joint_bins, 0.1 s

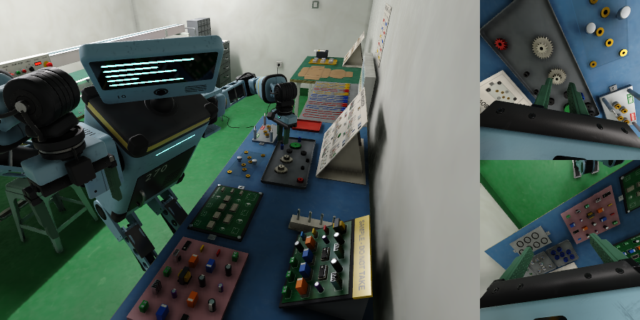R joints 29 123 32 104 130 -105 30, 378 -395 345, 0 0 -100, 0 100 0, 110. L joints 116 100 -72 131 -82 99 -82, 323 452 115, 0 1 -100, -92 40 1, 31. Torso joints 330. Base. Camera 843 -562 682, -51 69 -51, 81 58 -2

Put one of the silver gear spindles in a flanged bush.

128 128 128 128 128 128 128 255 126 113 130 128 127 129 130 62 128 128 128 128
